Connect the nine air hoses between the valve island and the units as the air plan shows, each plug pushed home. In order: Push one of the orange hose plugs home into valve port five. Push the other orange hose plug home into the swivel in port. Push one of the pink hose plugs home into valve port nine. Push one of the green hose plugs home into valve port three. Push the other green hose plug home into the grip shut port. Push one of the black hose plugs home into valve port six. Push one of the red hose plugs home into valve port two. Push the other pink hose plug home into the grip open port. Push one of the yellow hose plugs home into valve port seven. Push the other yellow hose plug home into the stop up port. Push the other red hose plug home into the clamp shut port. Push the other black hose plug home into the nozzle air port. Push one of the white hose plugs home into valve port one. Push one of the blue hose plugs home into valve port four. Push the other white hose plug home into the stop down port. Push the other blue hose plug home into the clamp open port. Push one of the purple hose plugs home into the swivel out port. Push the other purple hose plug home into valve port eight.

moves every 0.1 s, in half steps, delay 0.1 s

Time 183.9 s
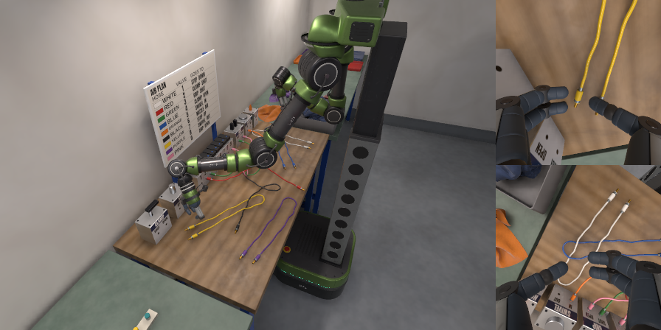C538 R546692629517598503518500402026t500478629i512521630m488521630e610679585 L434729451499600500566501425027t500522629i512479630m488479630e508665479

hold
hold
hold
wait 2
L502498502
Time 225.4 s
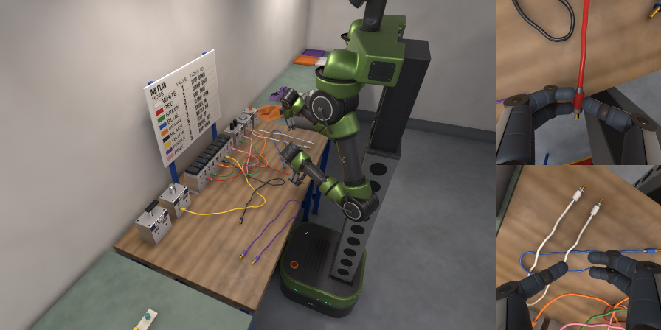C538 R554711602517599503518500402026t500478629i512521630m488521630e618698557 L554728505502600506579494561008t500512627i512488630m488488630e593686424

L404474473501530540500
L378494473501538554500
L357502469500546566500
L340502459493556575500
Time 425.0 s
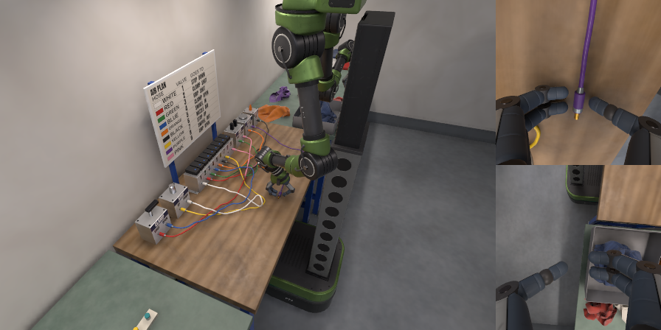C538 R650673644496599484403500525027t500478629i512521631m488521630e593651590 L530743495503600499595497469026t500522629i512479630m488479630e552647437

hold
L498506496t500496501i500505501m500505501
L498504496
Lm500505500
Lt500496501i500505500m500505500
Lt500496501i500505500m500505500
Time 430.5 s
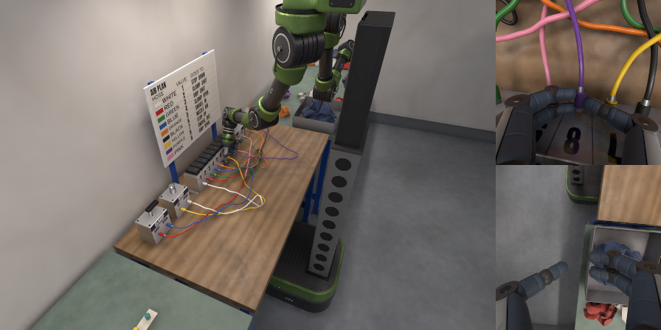C538 R650673644496599484403500525027t500478629i512521631m488521630e593651589 L469733570510599511454515412007t500514628i512489629m488490630e510642509

hold
hold
L498502500t500492496i500508495m500508495
L504502498t500497499i500503499m500503499
L509502493t500501500i500499500m500499500
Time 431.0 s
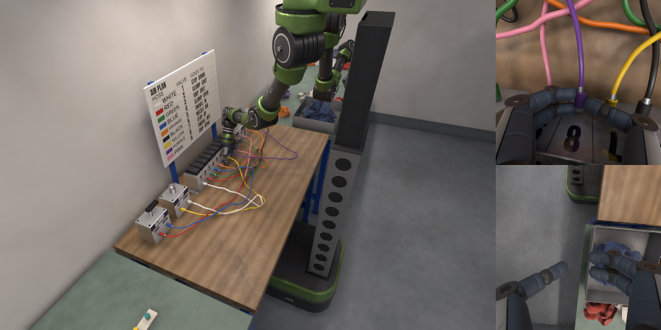C538 R650673644496599484403500525027t500478629i512521631m488521630e593651589 L469733570509599512455515412007t500514628i512489630m488490630e509641510

L517500488t500502500i500498500m500498500
L517500488t500503500i500497500m500497500
hold
Li500499500m500498500
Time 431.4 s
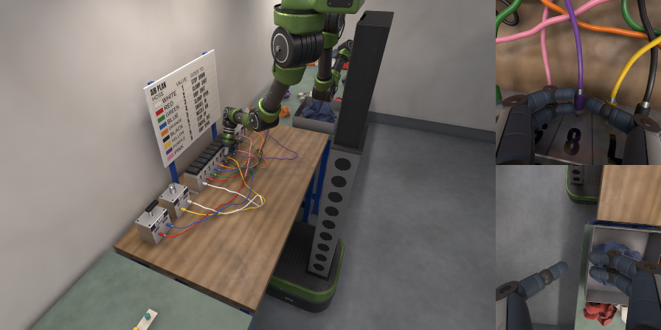C538 R649673644496599484403501525027t500478629i512521631m488521630e593651590 L470733569509599512455515412012t500516628i512487630m488488630e511643508

hold
Lt500501500
Lm500499500
Lt500498502i500504501m500504501
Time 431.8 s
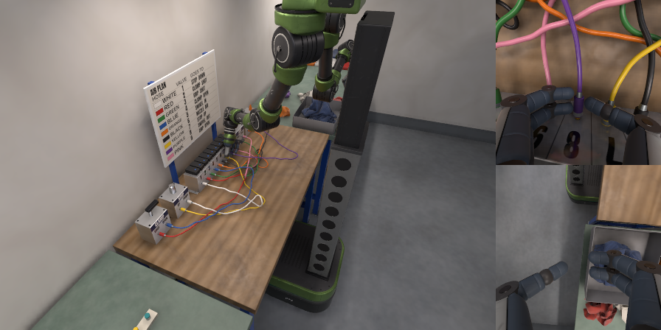C538 R649673644496599484403500525027t500478629i512521631m488521630e593651589 L471733569509599511455514412013t500516627i512486630m488486630e511643508

hold
Lt500497502i500505501
Li500505500m500499500
Lt500501500i500506499
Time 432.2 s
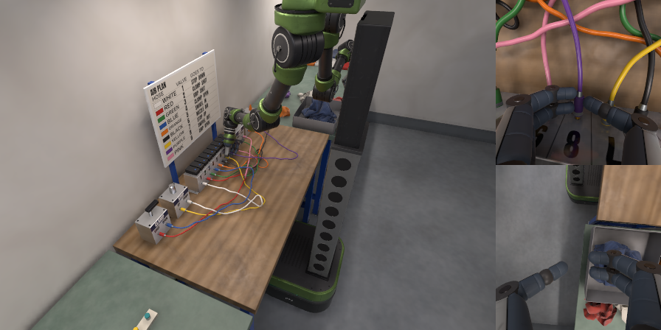C538 R649673644496599484403501525027t500478629i512521631m488521630e593651589 L471733569509599511455514412009t500515629i512490631m488488631e511643507

Lt500499500i500501499m500501499
Lt500494497i500504497m500506497
L500502498t500489493i500507494m500510495
L496500500t500486490i500511493m500513493
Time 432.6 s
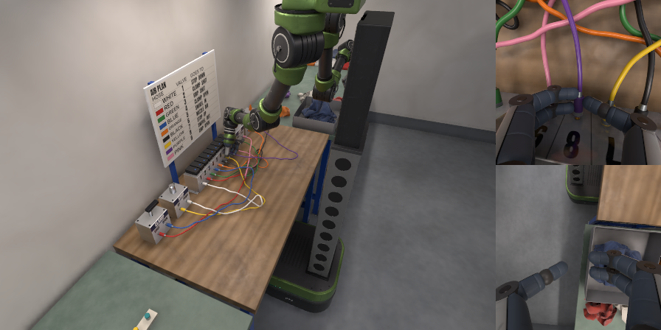C538 R649673644496599484403501525027t500478629i512521631m488521630e593651589 L471733569509599511455514412006t500513629i512492631m488488630e511643507

L486498504t500487491m500512494
L479496509t500489493
L473496511t500491496i500508495m500511495
L471496514
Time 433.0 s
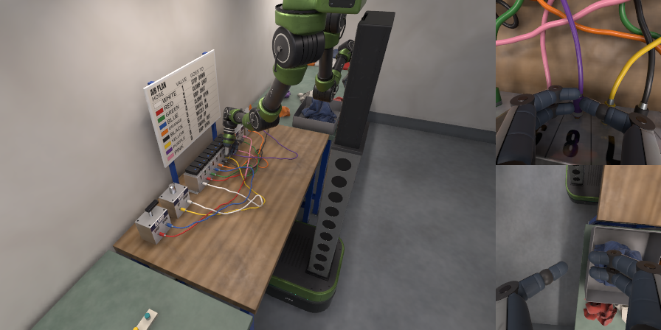C538 R650673644496599484403500525027t500478629i512521631m488521630e593651589 L470733569510599511455514412002t500510626i512493630m488489630e510642508

Lt500492496m500510495
L487498506t500494497i500506496m500509496
L498498500t500496499i500504497m500507497
L504498498t500499500i500502498m500505498
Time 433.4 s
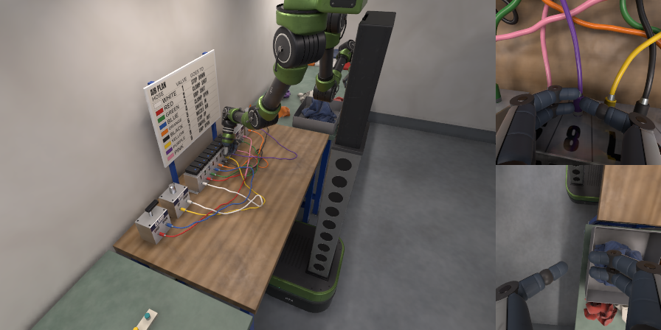C538 R650673644496599484403500525027t500478629i512521631m488521630e593651589 L469733570510599511455514412003t500510626i512493630m488489631e509641510

Lt500500501i500502499m500504498
hold
L502500498
hold
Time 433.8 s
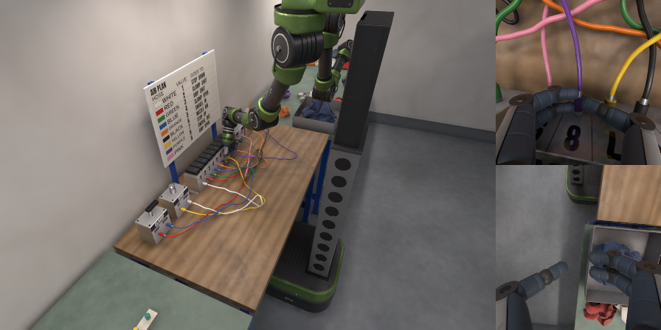C538 R649673644496599484403501525027t500478629i512521631m488521630e593651589 L469732570510599511455514412004t500511627i512492630m488489631e510642509

hold
Li500502499
Lt500501501i500499500m500501499
Lt500504501i500494500m500497499
Lt500507502i500491500m500494500
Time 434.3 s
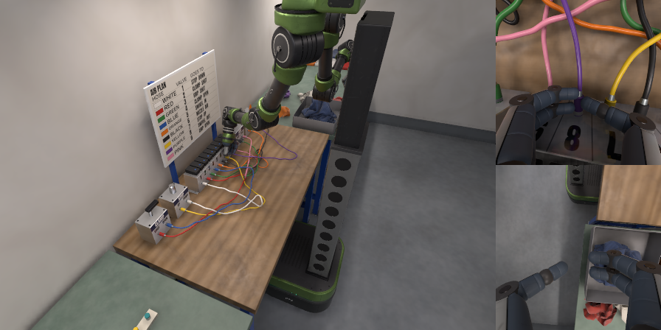C538 R649673644496599484403501525027t500478629i512521631m488521630e593651589 L469732570510599511455514412005t500512628i512492630m488488631e510642509

Lt500507502i500491500m500494500
hold
Lm500498500
Lt500503501
